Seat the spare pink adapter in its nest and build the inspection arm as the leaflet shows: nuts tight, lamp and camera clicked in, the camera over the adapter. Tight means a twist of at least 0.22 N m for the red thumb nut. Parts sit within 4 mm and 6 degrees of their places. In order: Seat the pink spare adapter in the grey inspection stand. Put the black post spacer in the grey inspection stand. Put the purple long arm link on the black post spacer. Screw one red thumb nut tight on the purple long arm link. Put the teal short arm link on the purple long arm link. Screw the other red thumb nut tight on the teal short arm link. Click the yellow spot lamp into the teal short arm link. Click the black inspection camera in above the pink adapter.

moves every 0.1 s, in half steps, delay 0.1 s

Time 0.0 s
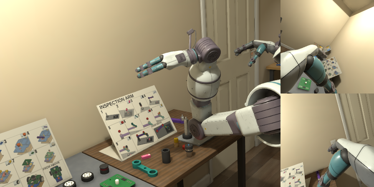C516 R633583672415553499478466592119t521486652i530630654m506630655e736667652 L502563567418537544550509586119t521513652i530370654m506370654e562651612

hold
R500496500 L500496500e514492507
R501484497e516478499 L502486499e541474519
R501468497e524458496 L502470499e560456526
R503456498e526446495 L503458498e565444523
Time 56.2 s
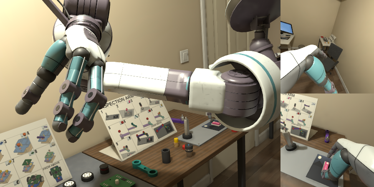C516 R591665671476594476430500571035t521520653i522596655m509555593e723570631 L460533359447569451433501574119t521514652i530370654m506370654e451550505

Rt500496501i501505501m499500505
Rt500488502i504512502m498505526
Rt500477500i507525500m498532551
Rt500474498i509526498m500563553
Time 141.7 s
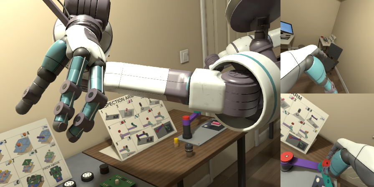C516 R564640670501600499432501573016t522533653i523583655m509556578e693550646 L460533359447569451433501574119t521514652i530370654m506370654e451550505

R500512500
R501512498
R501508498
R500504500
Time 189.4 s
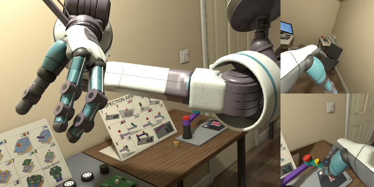C516 R592645670436576495493501600017t524531653i523582654m509556579e737575618 L460533359447569451433501574119t521514652i530370654m506370654e451549505

R497496501
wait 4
R500500500
hold
hold
hold
Rt502519496i503483496
Rt500503499i500497499
Rt500499500i500501500
hold
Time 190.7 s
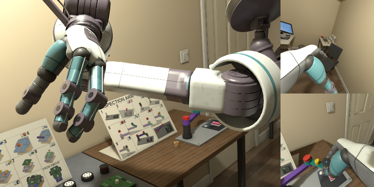C516 R592645670436576495493501600020t523529654i523584654m509556579e737575618 L460533359447569451433501574119t521514652i530370654m506370654e451549505

Rt500499500
Ri500501500
Rt500497500i499504500
Rt500493500i499509500m500499506
Rt499490500i499511500m500498509
Rt499490500i499512500m500498509
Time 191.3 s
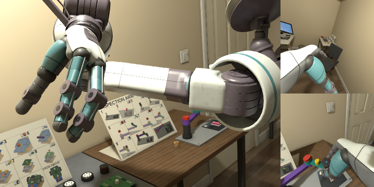C516 R592645670436576495493501600030t523522654i522593654m509554584e737575618 L460533359447569451433501574119t521514652i530370654m506370654e451549505

Rt499492500i500509500m500500507
Ri500505500m500501505
hold
hold
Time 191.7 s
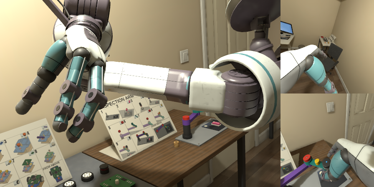C516 R592645670436576495493501600042t522515654i521601654m508555592e737575618 L460533359447569451433501574119t521514652i530370654m506370654e451549505

R502502501m500500501
R507506505
R513510512
R518514514
R518518514
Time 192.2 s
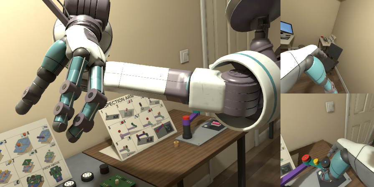C516 R593646672436576494493501600043t522514654i521601654m508555593e738575617 L460533359447569451433501574119t521514652i530370654m506370654e451549505

R510520513
R498518510
R491512511
R490504513
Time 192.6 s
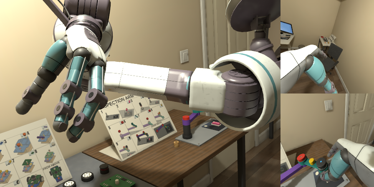C516 R595650674436576494493501600043t522514654i521601654m508555593e737576618 L460533359447569451433501574119t521514652i530370654m506370654e451549505

R493500512
R494500509
Rt500502499
hold
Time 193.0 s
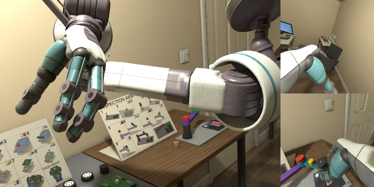C516 R593650676436576494493501600044t521513654i521601654m508555593e736577619 L460533359447569451433501574119t521514652i530370654m506370654e451549505

Rt500503499
hold
Rt501503500
R503500497
R510500487t501504501
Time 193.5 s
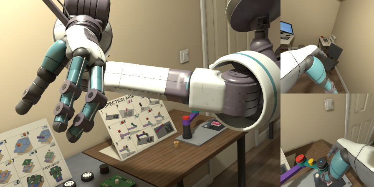C516 R593651676436576494493501600043t521514653i521601654m508555593e736577619 L460533359447569451433501574119t521514652i530370654m506370654e451549505

R514500482
hold
R501500496t500499500
Rt500498500
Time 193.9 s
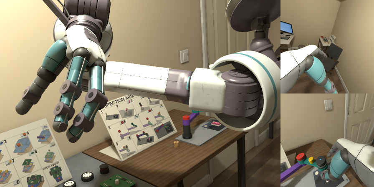C516 R595650674436576495493501600040t522517653i521601654m508555593e738576617 L461533359447569451433501574119t521514652i530370654m506370654e451549505

R500500500
hold
hold
hold
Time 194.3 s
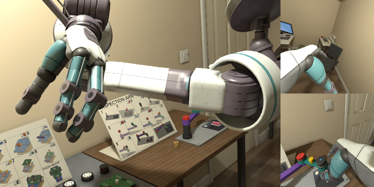C516 R595650674436576494493501600042t522516653i521601654m508555593e738576617 L460533359447569451433501574119t521514652i530370654m506370654e451549505

hold
R494502498500488500500
R491502494500474500500
R488500493500464500500
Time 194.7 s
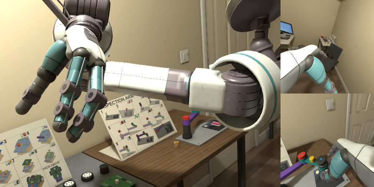C516 R594651673437577489484501599042t522515653i521601654m508555593e738576617 L460533359447569451433501574119t521514652i530370654m506370654e451549505

R489498491500460500500
R488498493499462502500
R488498493499466502500
R489498491501470503500
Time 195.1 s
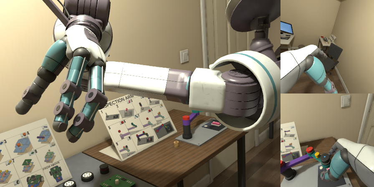C516 R592650670442576472458501591042t522515653i521601654m508555593e737576618 L460533359447569451433501574119t521514652i530370654m506370654e451549505

R496498488501480503500
R506498485500490500500
R509498484500496500500
R507500488
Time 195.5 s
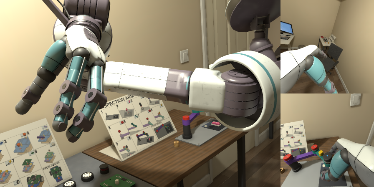C516 R592650667444576467450500586042t522515653i521602654m508555593e737575618 L460533359447569451433501574119t521514652i530370654m506370654e451549505

hold
hold
Ri500498500
hold
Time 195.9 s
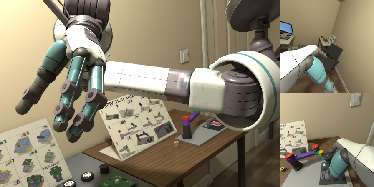C516 R593650667444576467450500586043t522515653i521602654m508555593e738575617 L460533359447569451433501574119t521514652i530370654m506370654e451549505

R501500498
R500500500i500497500
R494500510
R489500517
R491500511
Ri500500501
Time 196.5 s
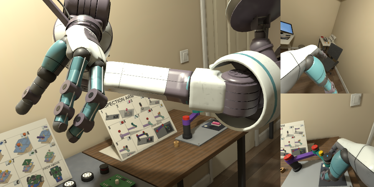C516 R591650669444576467450500586041t522515653i521600654m508555593e736576619 L460533359447569451433501574119t521514652i530370654m506370654e451549505

Ri500501500
R500498500
hold
hold
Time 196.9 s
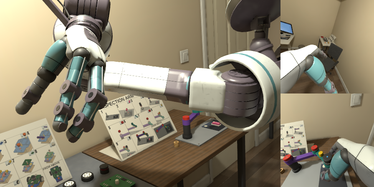C516 R591650669444576467450500586042t522515653i521601655m508555593e736576619 L460533359447569451433501574119t521514652i530370654m506370654e451549505

hold
R500490500t500496500i500504500
R500476500t500495500i500505500
R500460500
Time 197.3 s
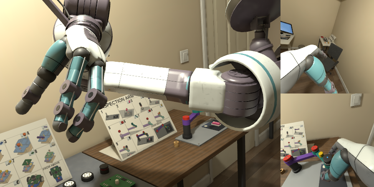C516 R591648669444576467450500586046t522512653i521604655m508555593e736576619 L460533359447569451433501574119t521514652i530370654m506370654e451549505

R501452498
R502444501500502500500
R506440500500506500500
R520426499500516500500
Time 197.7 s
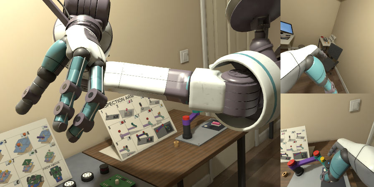C516 R592636669443576469452500587049t522511653i521605654m508555593e739573616 L460533359447569451433501574119t521514652i530370654m506370654e451549505

R539412500499524502500
R566408503499530502500
R587416505497532501500e560472421
R603428507499532502500e561478408
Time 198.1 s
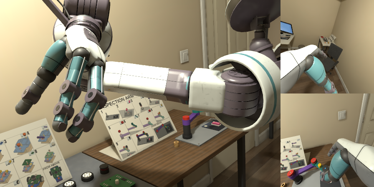C516 R604618671437576481471500596049t522511653i521605654m508555593e749566603 L460533359447569451433501574119t521514652i530370654m506370654e451550505

R611442508499532502500
R617456510499534502500
R617474508497534501500
R611488508499530502500e538486405
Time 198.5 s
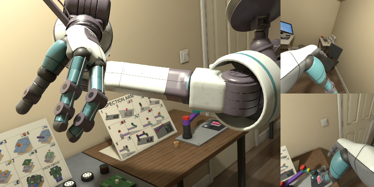C516 R629608673433574497496500600049t522511653i521605654m508555593e761561581 L460533359447569451433501574119t521514652i530370654m506370654e451549505

R598504507499526502500e528496421
R566520507500520500500e519498447
R535528503500514500500
R512522503500508500500
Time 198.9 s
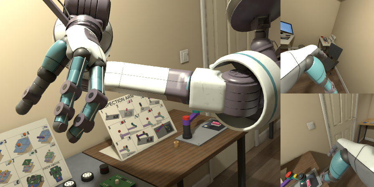C516 R644611675433574507511501599049t522511653i521606654m508555593e765560569 L461533359447569451433501574119t521514652i530370654m506370654e451550505

hold
R500502500
hold
hold
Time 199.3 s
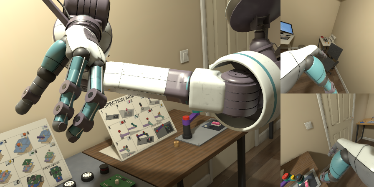C516 R644612675433574508512500599049t522511653i521606654m508555593e765561569 L460533359447569451433501574119t521514652i530370654m506370654e451550505

hold
hold
hold
hold
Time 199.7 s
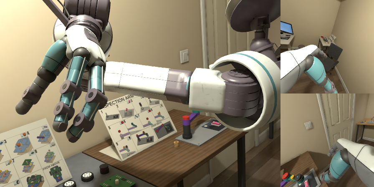C516 R644612675433574508512500599049t522511653i521606654m508555593e765561569 L460533359447569451433501574119t521514652i530370654m506370654e451550505

hold
hold
hold
hold
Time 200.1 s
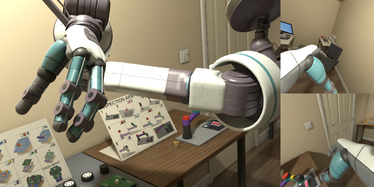C516 R644612675433574508512500599049t522511653i521606654m508555593e765561569 L460533359447569451433501574119t521514652i530370654m506370654e451550505

done
